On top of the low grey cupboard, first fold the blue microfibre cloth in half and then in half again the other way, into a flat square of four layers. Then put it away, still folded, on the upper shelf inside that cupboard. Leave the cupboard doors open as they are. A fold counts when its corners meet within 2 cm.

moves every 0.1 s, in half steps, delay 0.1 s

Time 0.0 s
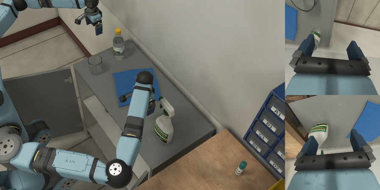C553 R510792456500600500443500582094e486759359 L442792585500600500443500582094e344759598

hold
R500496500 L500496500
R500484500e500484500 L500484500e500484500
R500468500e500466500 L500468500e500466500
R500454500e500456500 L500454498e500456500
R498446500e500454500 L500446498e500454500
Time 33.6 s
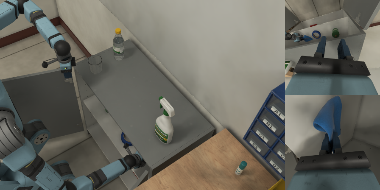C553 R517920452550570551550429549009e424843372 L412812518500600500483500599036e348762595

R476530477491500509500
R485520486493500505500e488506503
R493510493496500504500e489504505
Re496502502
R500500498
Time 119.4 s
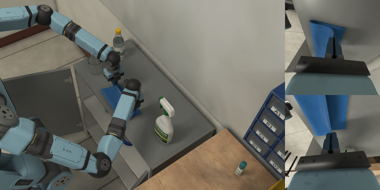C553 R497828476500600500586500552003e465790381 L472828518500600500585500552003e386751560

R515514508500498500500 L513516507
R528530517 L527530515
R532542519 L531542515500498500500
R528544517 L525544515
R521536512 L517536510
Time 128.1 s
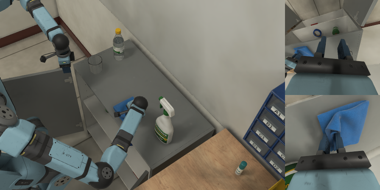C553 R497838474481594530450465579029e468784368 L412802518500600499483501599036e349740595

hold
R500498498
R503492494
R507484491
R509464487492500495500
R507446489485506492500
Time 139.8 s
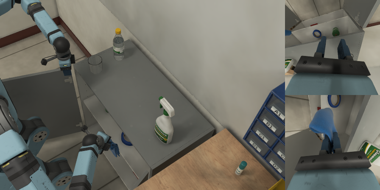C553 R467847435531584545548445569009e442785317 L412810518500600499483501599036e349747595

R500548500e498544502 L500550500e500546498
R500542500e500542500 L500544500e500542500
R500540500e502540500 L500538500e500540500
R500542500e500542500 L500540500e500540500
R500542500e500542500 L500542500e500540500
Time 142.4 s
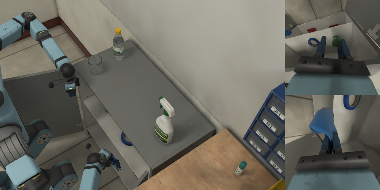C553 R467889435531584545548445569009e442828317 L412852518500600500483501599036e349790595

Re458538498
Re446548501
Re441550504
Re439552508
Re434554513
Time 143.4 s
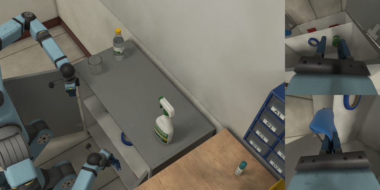C553 R467889435531584545548445569009e417849321 L412852518500600499483501599036e349790595

R504500502
R525506515507504495500
R549516529513510489500
R574522540516514485500
R592524547520514484500e495546566
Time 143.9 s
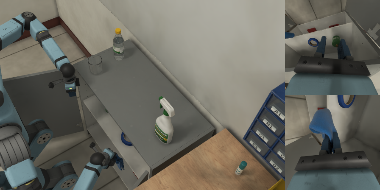C553 R477892441539578549548437561009e417854327 L412852518500600500483501599036e349790595

R595524552518512486500e505544571
R593520550513510487500e521534572
R591516549509508493500e537520568
R590512547504504496500e547510567
R590508545502502496500e552504566
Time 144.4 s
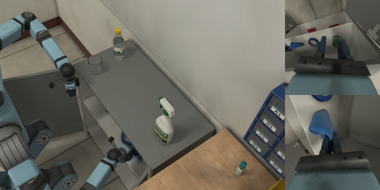C553 R503897454550569553547428551009e425862347 L412852518500600500483501599036e349790595

R586506545504502496500e552498564
R582506542e552494562
R577508536
R554522522500502500500
R528536505
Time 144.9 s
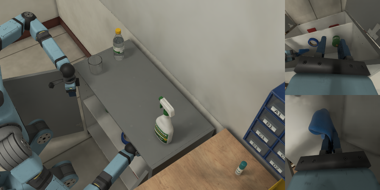C553 R522899464551568553546426549009e436860360 L412852518500600500483501599036e349790595

R497542488500502502500
R474540475496500504500
R467538471493500505500
R467536471493500509500
R469540471493500509500
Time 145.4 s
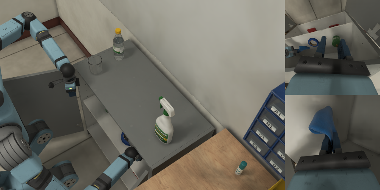C553 R519910459549572550549430552009e435861360 L412852518500600499483501599036e349790595

R471542471491500509500
R473544473491502509500
R474540475493502507500
R472538475493500507500
R476534477493500507500
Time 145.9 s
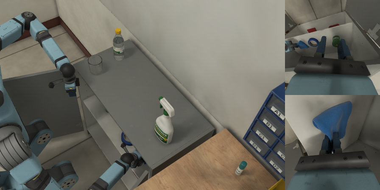C553 R511922452543578545555438556009e431862355 L412852518500600499483501599036e349790595

R482528484495500506500
R487522489496500504500e488506499
R493512493
hold
hold
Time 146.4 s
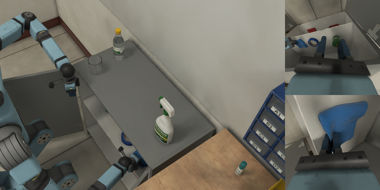C553 R507927448541581542557442558009e428863354 L412852518500600499483501599036e349790595

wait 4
R509484509502500498500
R518466518504500496500
R525452527507500495500
R527444531509500491500
R531438535511500489500
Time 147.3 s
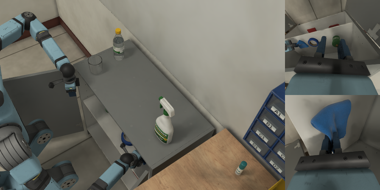C553 R511919453543578545554437556009e430862355 L412852518500600499483501599036e349790595

R534436540513500487500
R538440544511500487500
R538446546509500491500
R532458541507500493500
R525474533507500495500
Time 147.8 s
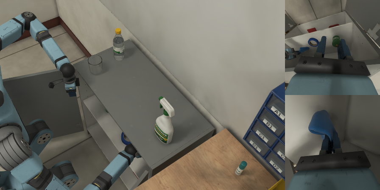C553 R522902465551569552547427549009e437861363 L412852518500600499483501599036e349790595

R509500513
R493524491500500500500e486508499
R483534474498500502500
R479534466495500506500
R480534462493500505500
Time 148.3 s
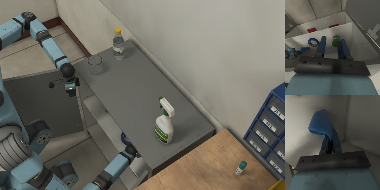C553 R520908462550570552548428550009e435862361 L412852518500600499483501599036e349790595

R480536462491500507500
R480538464491500509500
R477540466491500509500
R477542470493500507500
R477542472493500507500
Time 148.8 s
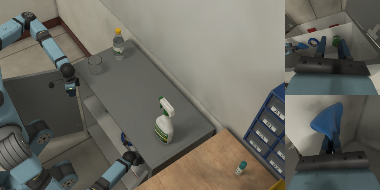C553 R515917453545576547553435555009e433861356 L412852518500600499483501599036e349790595

R477540474491500507500
R478534476491500507500
R484526482
R487522487498500504500
hold
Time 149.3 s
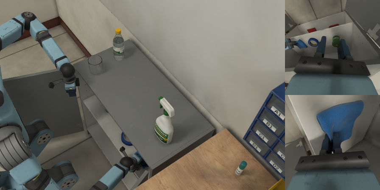C553 R509927447541581542556441558008e430861352 L412852518500600499483501599036e349790595

R498504498
hold
hold
R509484507500500498500
R518466518502500496500e503500508
R525452527507500495500
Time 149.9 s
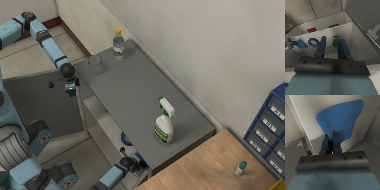C553 R511924449542580543555440558008e431861353 L412852518500600500483501599036e349790595

R527444533509500491500
R530436539511500489500
R530436545513500487500
R531440549511500489500
R531446551509500491500
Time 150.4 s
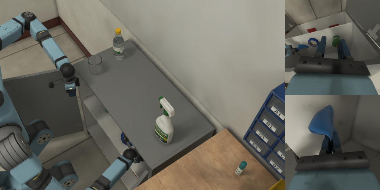C553 R518909458548572550550430552008e434861357 L412852518500600500483501599036e349790595

R528458545509500493500
R520474536507500495500
R509498515
R495522493500500500500
R488530475498500502500
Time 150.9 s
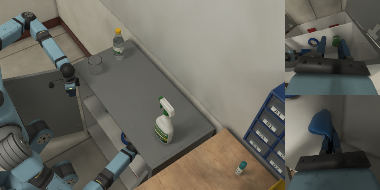C553 R523903467551568553547426549008e438861364 L412852518500600499483501599036e349790595

R489532465496500504500
R492528461496500504500
R494526459495500506500e492498475
R494528459495500506500
R494530461493500505500
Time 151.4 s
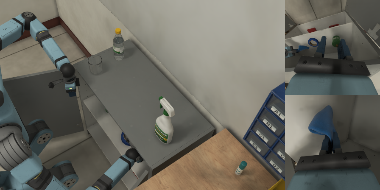C553 R521911457548572550550430552008e435860358 L412852518500600499483501599036e349790595

R489534465491500507500
R485538466491500507500
R483538468493500507500
R481536472493500507500
R480534476493500507500
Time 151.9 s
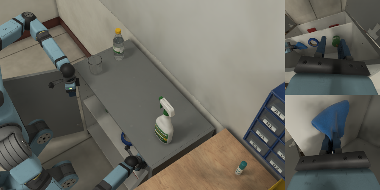C553 R517921447543578545554438556008e434859352 L412852518500600499483501599036e349790595

R482532478493500505500
R486524482496500504500
R489518489498500504500
R494510495
hold
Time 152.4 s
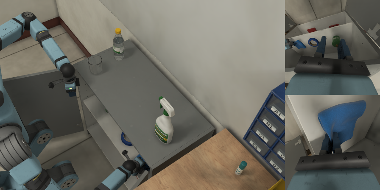C553 R513927443541581543556441558008e432860351 L412852518500600499483501599036e349790595

hold
R502498502498500500522
R504494502
R498488498
R491480491
R483466484
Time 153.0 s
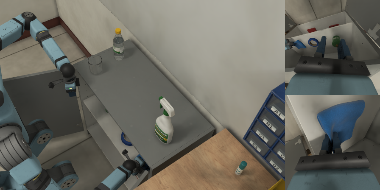C553 R513925443541581542556441558008e432859349 L412852518500600499483501599036e349790595

R478456478
R473452465e481484448
R466454454
R469464453
R476478457
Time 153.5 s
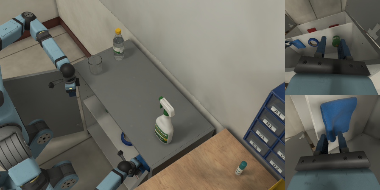C553 R505913434541581542556442559030e428854335 L412852518500600499483501599036e349790595

R486490475
hold
hold
R500502500
hold
hold
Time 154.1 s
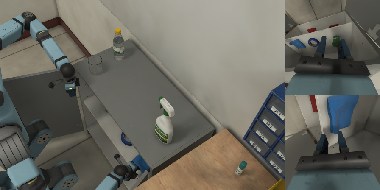C553 R503911429541581542556442559030e427852331 L412852518500600499483501599036e349790595

R504504521491502509540
R510506543480504520540
R514506560475504526540
R515506566473504527537
R517506568475504526500
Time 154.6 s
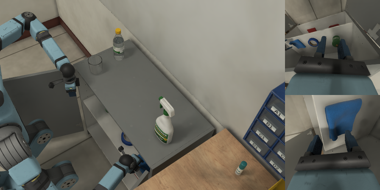C553 R506913441526593526567463565082e437856348 L412852518500600500483501599036e349790595

R517508566477506524500
R516512562480506522500e536508606
R516518558482506518500
R513528546486504515500
R509534531489504511500
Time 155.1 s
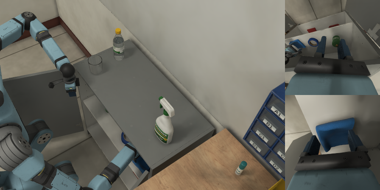C553 R510917456510599509574487566082e445857370 L412852518500600500483501599036e349790595

R502534516493502507500
R504530504
R504524496
R507518495498500502500
R511514493498500504500
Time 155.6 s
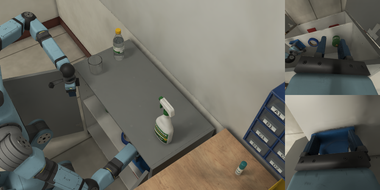C553 R511925458505600504575494565082e447856381 L412852518500600500483501599036e349790595

R511514493496500504500
R506514497496500504500
R502514498495500506500
hold
R500504498
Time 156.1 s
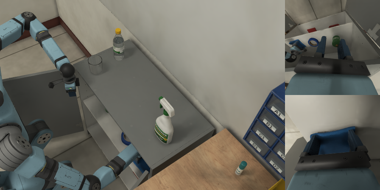C553 R513928458500600500576500565082e449855385 L412852518501600500483501599036e349790595

R500492496500500498500
R502478496502500498500
R505464494502500496500e498502478
R507454489502502496500e499500472
R513458471502504496500e502496464
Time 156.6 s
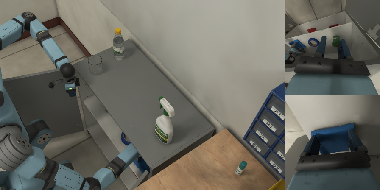C553 R514922457503600502576497565082e449855382 L412852518500600499483501599036e349790595

R523468454502506498500
R530484445502506500500
R534494443502504500500
R531500451500502500500
R524504464500502500500
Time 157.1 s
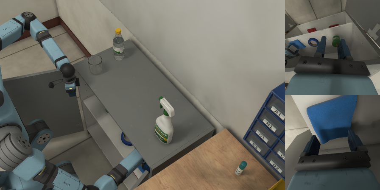C553 R521916444504600503578495562082e451853371 L412852518500600499483501599036e349790595

R514504479
hold
hold
hold
R505510492502500496500
R512520485505500494500
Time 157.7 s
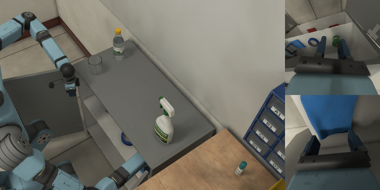C553 R523917440504600503579495561082e452852369 L412852518500600499483501599036e349790595

R511524489505500494500e490508499
R506522497503500494500
R504522502
R505520507
R507518507
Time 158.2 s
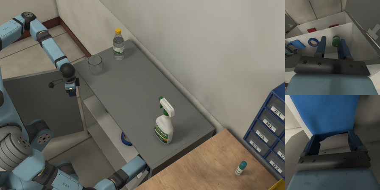C553 R525922438508599506578490561082e450853369 L412852518500600500483501599036e349790595

R508516505
R506516503
R502514502500500502500
R502514502495500508500
R502512502491500513500
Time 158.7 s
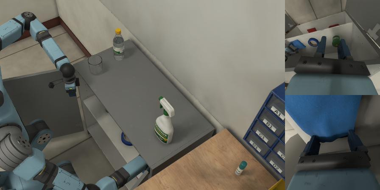C553 R527927439508600506579490561082e451853373 L412852518500600500483501599036e349790595

R502510500491500511500
R500506500495500506500
R498492500
R498478498500500498500
R496464496505500494500
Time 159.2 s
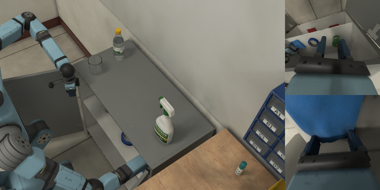C553 R527926439500600500579500561082e454851377 L412852518500600499483501599036e349790595

R495452493509498489500e483506450
R483450484516494480500
R471454473523490472500
R457460466527488469500
R449466463527488469500
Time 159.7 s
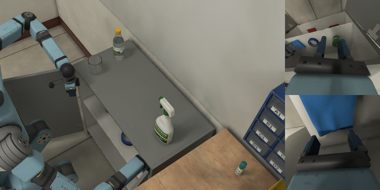C553 R522914435518597515573477564082e444853353 L412852518500600499483501599036e349790595

R442474460527490471500e431496390
R440478460527492475500e428492400
R447486465522494480500
R459492472516496485500
R476498483
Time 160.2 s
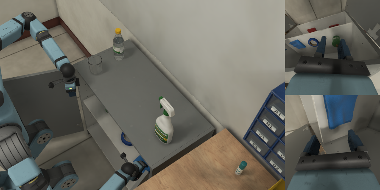C553 R509908426536586537560448561082e430851332 L412852518500600499483501599036e349790595

R492500495502498498500
hold
hold
R514510518491504509460
R531520535480506520460
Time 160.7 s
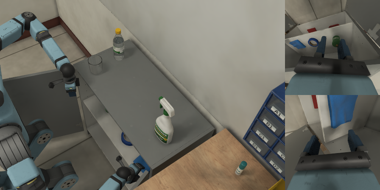C553 R506908424538584539558446560082e429850330 L412852518500600500483501599036e349790595

R544526547473508527460
R549528549471510529460
R549524551473510529460e561512617
R548520547475508528460e555504616
R542522540479508524469
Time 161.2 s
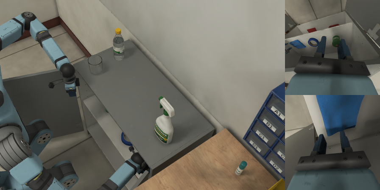C553 R517915435519597517573475564032e443854353 L412852518500600500483501599036e349790595

R533528531482506520500
R518530518489504513500
R507530507
R504526500498500502500
R504520500498500502500
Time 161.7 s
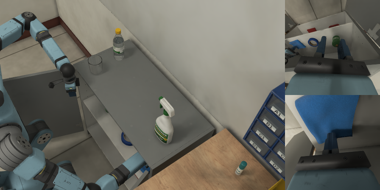C553 R524923443504600503578495563000e452852375 L412852518500600500483501599036e349790595

R506518499
R508518499 L500500500
R506516501500500500500
R502514500
R500510500
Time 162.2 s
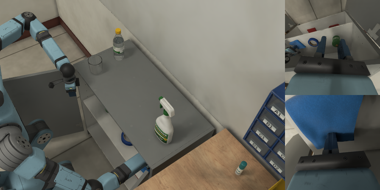C553 R526928443503600502578497563000e453852379 L412852518500600499483501599036e349790595

R500504500
R500492500
R500478498
R496462496502500496500
R493452491507498491540e487504452
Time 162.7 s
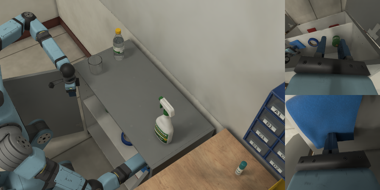C553 R526924442503600502578496563000e453852375 L412852518500600499483501599036e349790595

R486452475516494483540e472510423
R476456461523492476540
R464462456525492472540
R452468455525492470540
R444474454527492471534
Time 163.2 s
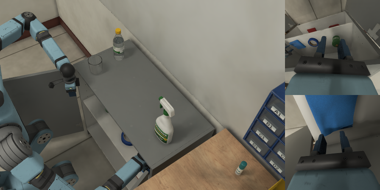C553 R519912434522595520571470564059e441853348 L412852518500600499483501599036e349790595

R442476454527490473500e428488394
R448484461522492478500
R457492470516496485500
R478498484509498493500
R492500495
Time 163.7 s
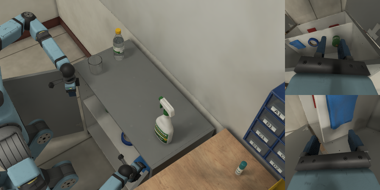C553 R506908424539584539558445560083e427850328 L412852518500600499483501599036e349790595

hold
hold
R491492493500500498500
R477482488502500496500
R468474481504500496500
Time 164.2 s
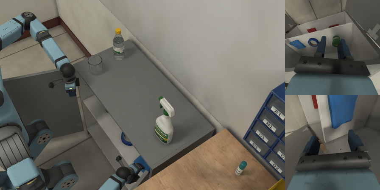C553 R504906423540583540557444559083e425848325 L412852518500600499483501599036e349790595

R462470476504500496500
R458468476504500496500
R460468478504500496500
R470476483
R479484488502500498500
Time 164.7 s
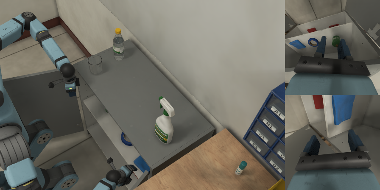C553 R493898417542579544555439557083e418842314 L412852518500600499483501599036e349790595

R489492493
hold
hold
hold
hold
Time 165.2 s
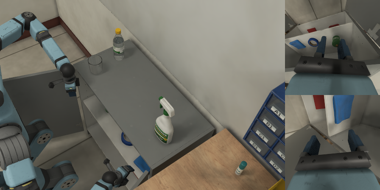C553 R491896415543579544555439556083e417841313 L412852518500600499483501599036e349790595

hold
hold
hold
hold
hold
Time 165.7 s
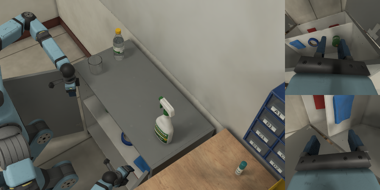C553 R491896415543579544555439556083e417841313 L412852518500600499483501599036e349790595

done
